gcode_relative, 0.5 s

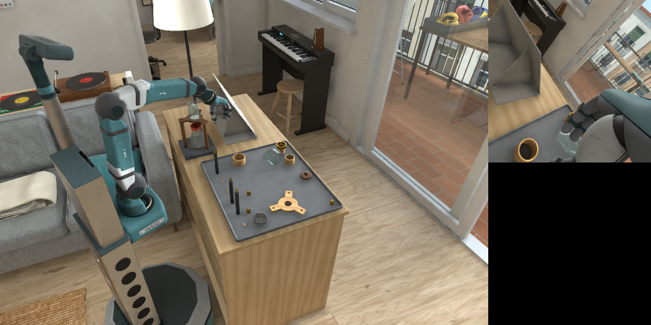R 542 32 305, 0 1 -100, 100 2 0, 37, tips 15 21 124, 21 73 125, 4 73 126. Base. Camera -251 -1056 1094, 51 60 -62, 74 -67 -4

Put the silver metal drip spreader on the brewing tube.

G91 G1 X-24.5 Y-103.8 Z-21.8 A-0.6 B0.1 C-12.7 S59.6
M100 (thumb) -0.2 -12.4 0.0
M100 (index) 0.0 14.0 0.1
M100 (middle) -0.1 13.2 0.1
